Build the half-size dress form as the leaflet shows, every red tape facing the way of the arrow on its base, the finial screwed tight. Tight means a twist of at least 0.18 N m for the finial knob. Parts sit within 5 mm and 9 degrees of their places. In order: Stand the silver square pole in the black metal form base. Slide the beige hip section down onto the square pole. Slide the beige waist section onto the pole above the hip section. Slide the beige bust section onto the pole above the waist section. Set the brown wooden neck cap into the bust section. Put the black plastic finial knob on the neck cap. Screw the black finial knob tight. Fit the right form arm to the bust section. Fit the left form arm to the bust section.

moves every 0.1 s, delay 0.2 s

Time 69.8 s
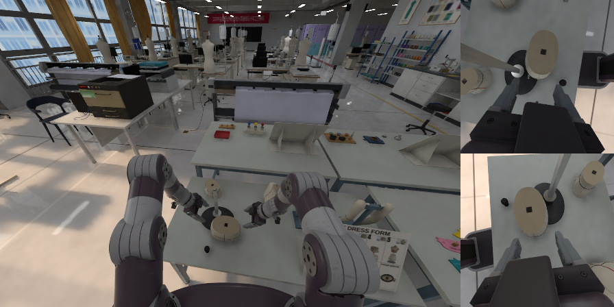C538 R522690356447582520513484598071e552578316 L469686361546589507486515402071e447571325

R500531499 L499533502
R500531500 L501532502
R500530501 L502532503
R499528503 L503530504
R498527504 L504528504
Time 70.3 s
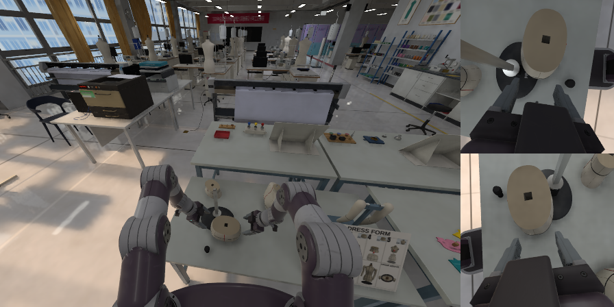C538 R522708356447582520513485598071e553594321 L469705363546589507486515402071e446587333

R498523504 L504524503
R498518503 L504519502
R498513502 L503513502
R499508501 L502508501
R500503500 L501503501
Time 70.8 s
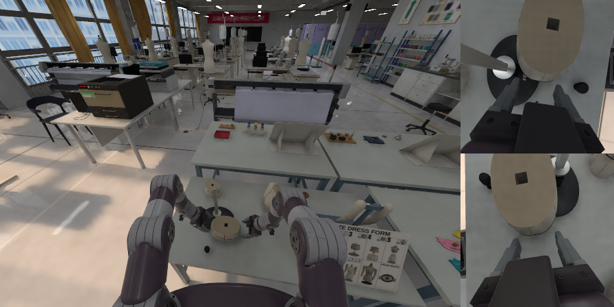C538 R521721358447582520513484598071e552607324 L471719364546589507486515402071e447602336

L500501500
hold
hold
hold
hold
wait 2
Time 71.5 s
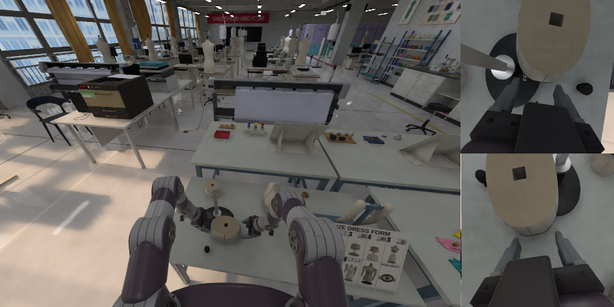C538 R521723359447582520513484598071e552610324 L471721365546589507486515402071e447604336

R501499499
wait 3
R498501499500500500504 L501500498500500500504
R497502499499500500500 L502501498
R496503499 L504503498
R495504499499500501500 L504504498
